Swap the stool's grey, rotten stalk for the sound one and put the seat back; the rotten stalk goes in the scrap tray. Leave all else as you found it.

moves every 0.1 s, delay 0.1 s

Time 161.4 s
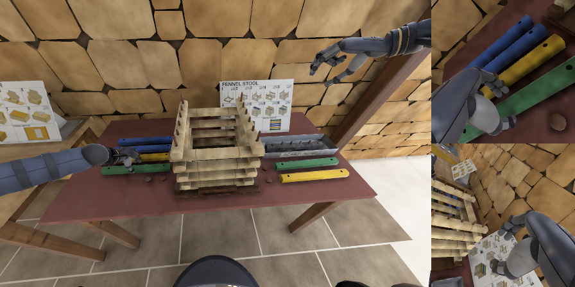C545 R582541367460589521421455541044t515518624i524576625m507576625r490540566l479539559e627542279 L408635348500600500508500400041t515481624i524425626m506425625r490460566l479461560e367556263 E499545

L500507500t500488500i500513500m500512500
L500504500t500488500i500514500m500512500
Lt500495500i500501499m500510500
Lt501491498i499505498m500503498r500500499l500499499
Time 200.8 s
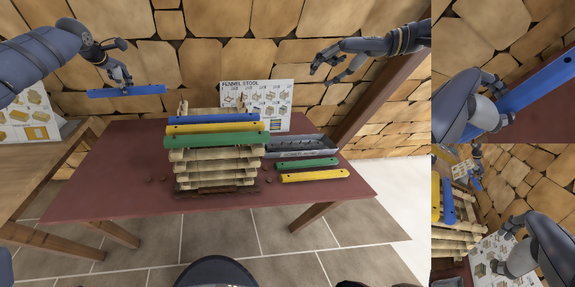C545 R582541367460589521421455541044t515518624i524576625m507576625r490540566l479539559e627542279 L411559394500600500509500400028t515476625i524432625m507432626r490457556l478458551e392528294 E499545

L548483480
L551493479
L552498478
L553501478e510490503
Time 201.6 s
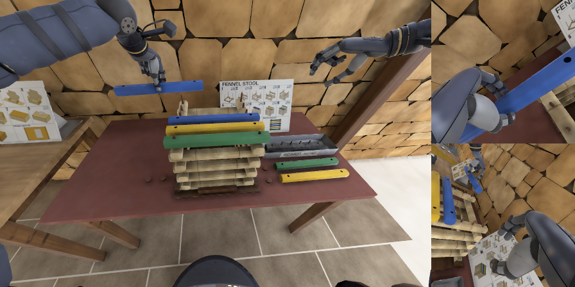C545 R582541367460589521421455541044t515518624i524576625m507576625r490540566l479539559e626542279 L455553376500600500509500400028t516476625i524432625m507432626r490457556l478458551e401518296 E499545

L553501479t501476493e526489510
L554502480e530490511
L554503484e534491512
L552505490e537494512
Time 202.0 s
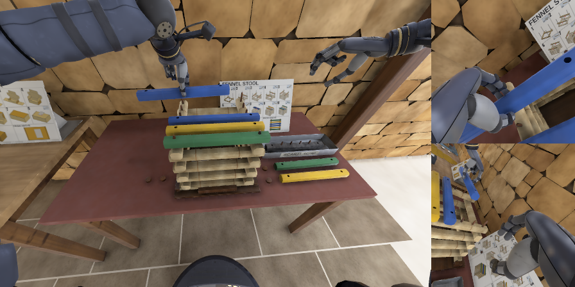C545 R582541367460589521421455541044t515518624i524576625m507576625r490540566l479539559e626542279 L478553368500600500509500400028t515476625i524432625m507432626r490457556l478458551e414514301 E499545

L548506496e537497512
L535506500e530499509
L521504501
L509502501
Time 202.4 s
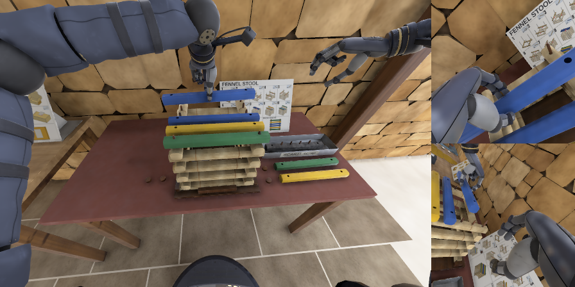C545 R582541367460589521421455541044t515518624i524576625m507576625r490540566l479539559e626542279 L496555366500600500509500400028t515476625i524432625m507432626r490457556l478458551e426513304 E499545

hold
hold
hold
L500507499500501501500
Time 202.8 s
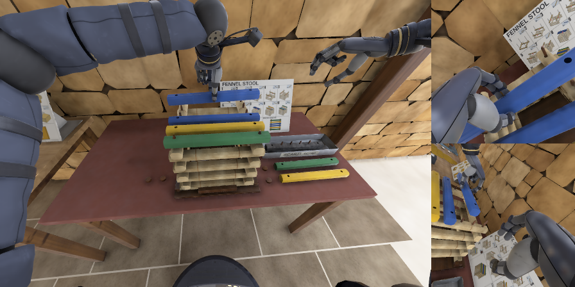C545 R582541367460589521421455541044t515518624i524576625m507576625r490540566l479539559e626542279 L498555367500600500509500400028t515476625i524432625m507432626r490457556l478458551e428513305 E499545

L499513498500501502500
L498517499500501502500
L499518500
L499517500
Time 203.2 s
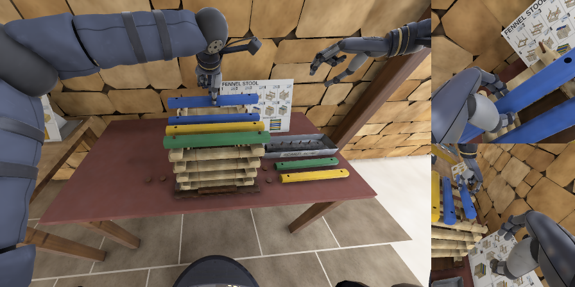C545 R582541367460589521421455541044t515518624i524576625m507576625r490540566l479539559e626542279 L497561366498600500507500400028t515476625i524432625m507432626r490457556l478458551e427516306 E499545

L499514499
L500511499
L500509500
L500506500
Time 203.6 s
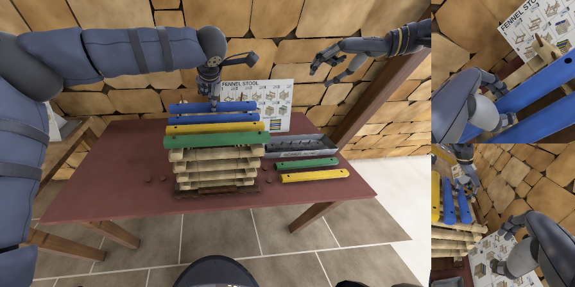C545 R582541367460589521421455541044t515518624i524576625m507576625r490540566l479539559e626542279 L497566366498600500507500400028t515476625i524432625m507432626r490457556l478458551e426518307 E499545

L499503500
hold
hold
L499504500
L499507500
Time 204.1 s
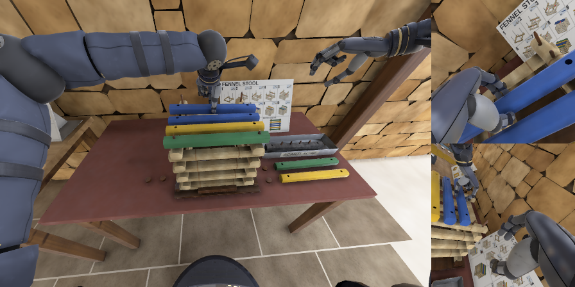C545 R582541367460589521421455541044t515518624i524576625m507576625r490540566l479539559e626542279 L497567366498600500507500400028t515476625i524432625m507432626r490457556l478458551e426518307 E499545

L499509500
L499508500t501482495i499508498m499510497
L499505500t500494499i500503499m500503499
Lt500501500i500499500m500499500
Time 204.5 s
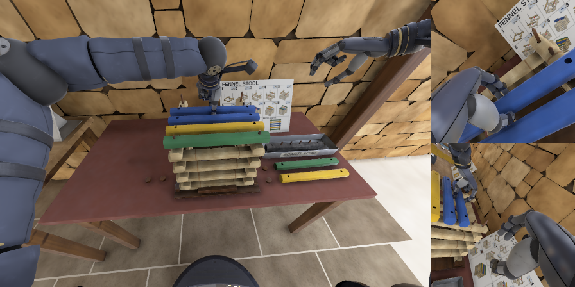C545 R582541367460589521421455541044t515518624i524576625m507576625r490540566l479539559e626542279 L497570366498600500507500400029t515476625i524432625m506432626r490457556l478458551e426520308 E499545

L500502500t500502500i500498500m500498500
Lt500503500i500497500m500497500
L500501500t500504500i500496500m500496500
Lt500505500i500495500m500494499r500502504l501502502e500496498
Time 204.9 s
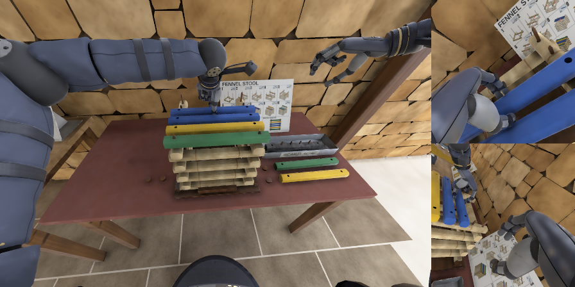C545 R582541367460589521421455541044t515518624i524576625m507576625r490540566l479539559e626542279 L497570366498600500507500400034t515479625i524429625m506429626r490457556l478458551e426520308 E499545

Lt500505500l500501503
Lt499505499m500498499r500502507l501502506
R500501499t500501500i500499500 L500500499t499505500r500500504
R501504498499502499500 L500494499t499506500r500500502l500500503
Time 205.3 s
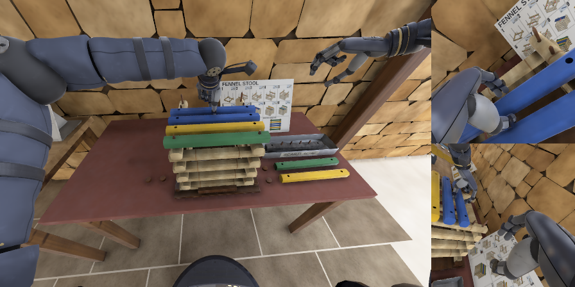C545 R582541367460589521421455541044t515518624i524576625m507576625r490540566l479539559e626542278 L497570366498600500508500400040t515480624i524425625m506425625r490459562l479460556e426519307 E499545

R504510495498505499500 L500485499r500500502l500500502
R508518491497508498500 L500471499l500500502
R512526488495512497500 L496461498500501500500t500501500i500499500m500499500r500500502
R514530487494515496500 L484464496502506499500t500498500r500500502
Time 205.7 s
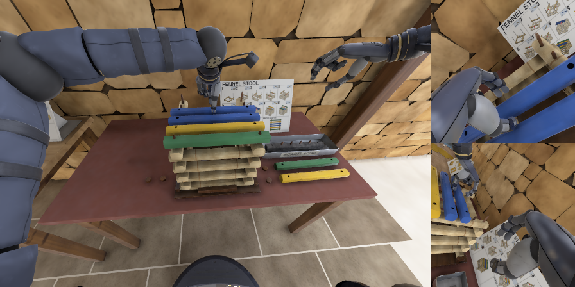C545 R585546364464591521424458549042t515519624i524576625m507576625r490540566l479539559e631544271 L497561366498600500507500400045t515485624i524425625m506425625r490459564l479461559e426515305 E499545

R514533486494516496500 L469475494505511498500e459494484
R512534486494516495500 L456485493507514497500r500501501e445502479
R512534485493516495500 L451491492507515496500t500499500e439512476
R514534485493516496500 L451494491507516496500e439520473
